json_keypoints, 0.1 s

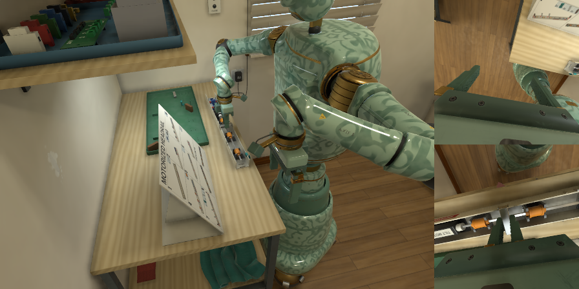R 326 -199 49, 0 0 -100, -2 100 0, 15. L 310 385 247, 0 1 -100, 0 -100 -1, 110. Base. Camera 539 814 735, -13 -78 -61, -98 20 -6
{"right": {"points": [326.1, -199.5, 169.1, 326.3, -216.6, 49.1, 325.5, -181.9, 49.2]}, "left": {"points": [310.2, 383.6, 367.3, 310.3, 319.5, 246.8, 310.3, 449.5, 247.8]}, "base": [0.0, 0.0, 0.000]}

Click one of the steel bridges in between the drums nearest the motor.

{"right": {"points": [325.9, -198.6, 161.0, 325.9, -208.3, 41.0, 325.5, -188.3, 41.1]}, "left": {"points": [310.4, 383.6, 367.2, 310.4, 319.6, 246.7, 310.4, 449.6, 247.7]}}
